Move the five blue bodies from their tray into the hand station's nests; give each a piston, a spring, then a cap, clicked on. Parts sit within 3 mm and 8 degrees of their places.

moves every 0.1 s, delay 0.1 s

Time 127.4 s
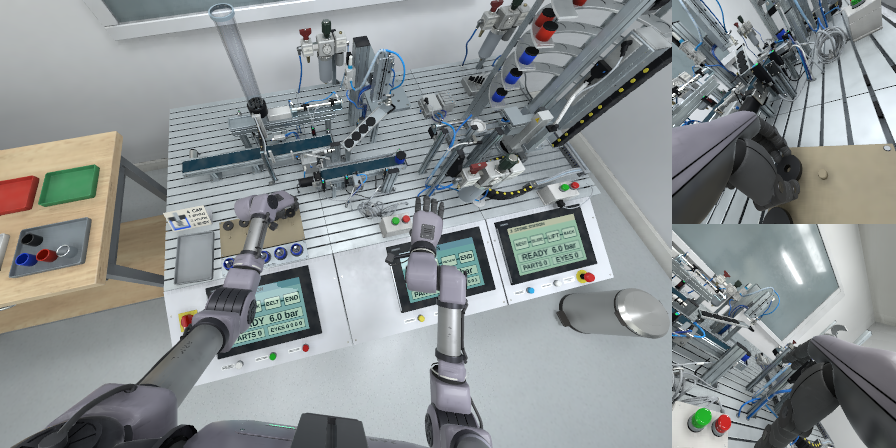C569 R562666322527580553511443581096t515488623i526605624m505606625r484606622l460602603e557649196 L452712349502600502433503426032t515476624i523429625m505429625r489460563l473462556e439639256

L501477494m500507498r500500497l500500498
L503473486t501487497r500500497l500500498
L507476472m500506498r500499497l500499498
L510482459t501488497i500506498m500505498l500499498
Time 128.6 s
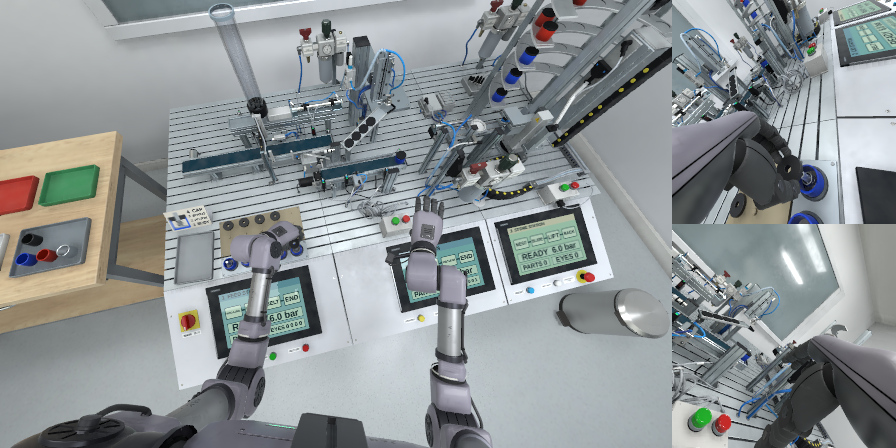C569 R562666322527580553511443581096t515488623i526605624m505606625r484606622l460602603e558649196 L460699312502600502433503426031t515476624i523430625m505430625r488457555l472460551e445649216

L501501496
Lt501489498i500506499m500505499
Lt501488497i499507498
L500500500t501487497m500506498
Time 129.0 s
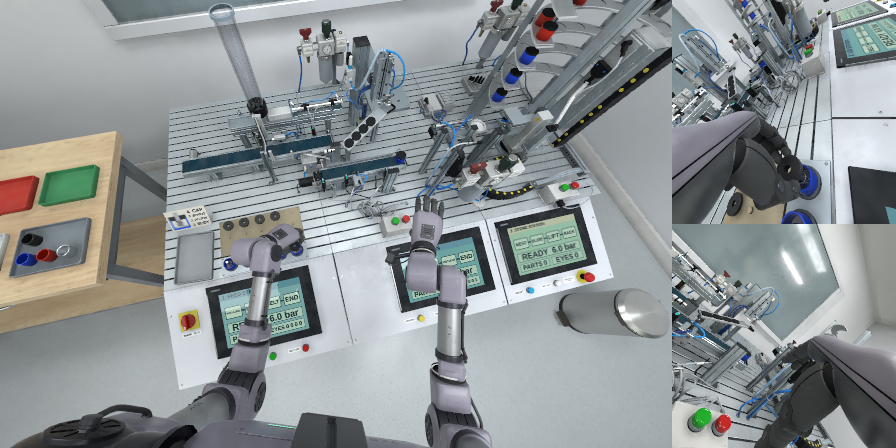C569 R562666322527580553511443581096t515488623i526605624m505606625r484606622l460602603e557649196 L461699311502600502433503426032t515477624i523430625m505430625r488457555l472460551e446649213

hold
hold
L500503500
L500505500t501486497
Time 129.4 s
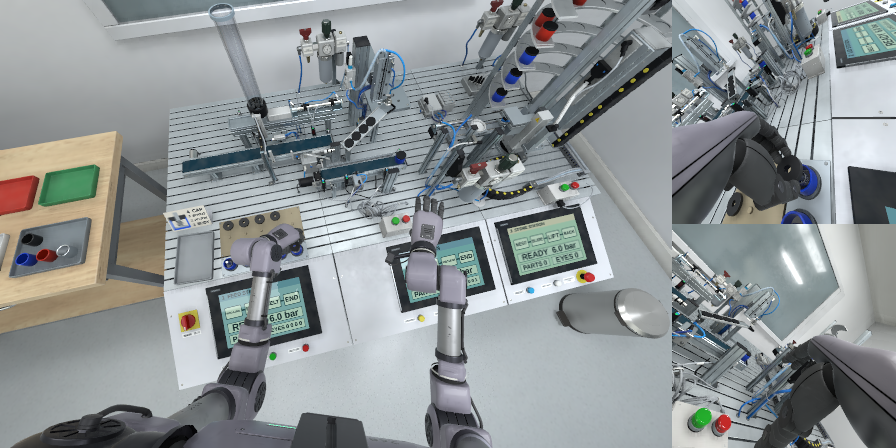C569 R562666322527580553511443581096t515488623i526605624m505606625r484606622l460602603e557649196 L461700310502600502433503426031t515477624i523430625m505431625r488457555l472460551e446649213

L500507500
L500507500
L500508500
L500510500
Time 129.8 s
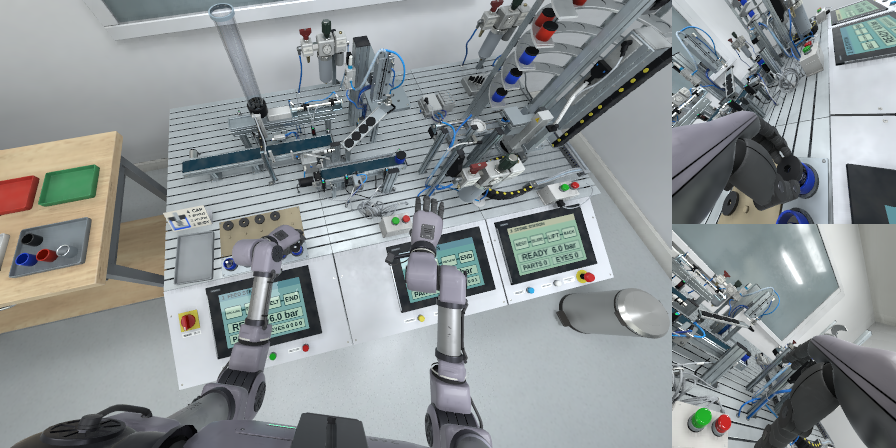C569 R562666322527580553511443581096t515488623i526605624m505606625r484606622l460602603e557649196 L461703310502600502433503426031t515476624i523430625m505431625r488457555l472460551e445649213

L500509500
L500507500
L500506500
L500504500
